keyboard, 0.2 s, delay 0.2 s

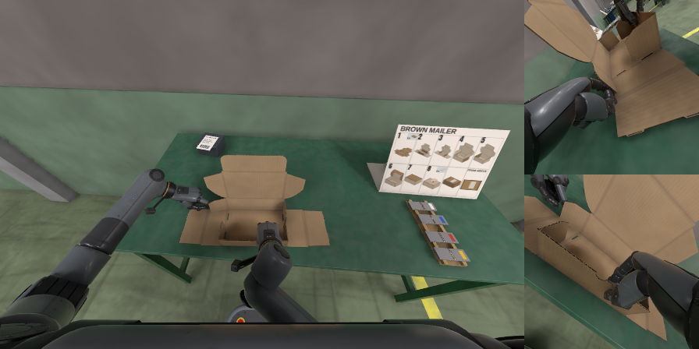R 6 609 225, 0 100 7, -1 -7 100, 0, tips 17 38 123, 24 51 124, 6 52 124, -13 51 121. L -269 656 385, 13 99 3, -97 14 -19, 0, tips 35 -77 94, 30 -110 121, 6 -40 65, -13 -37 59. Base. Head 0 49. Camera 667, 0 75 66, 100 0 0

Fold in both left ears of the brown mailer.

R> thumb 1 -1 1 ring 0 1 1 L> d1 s9 q1
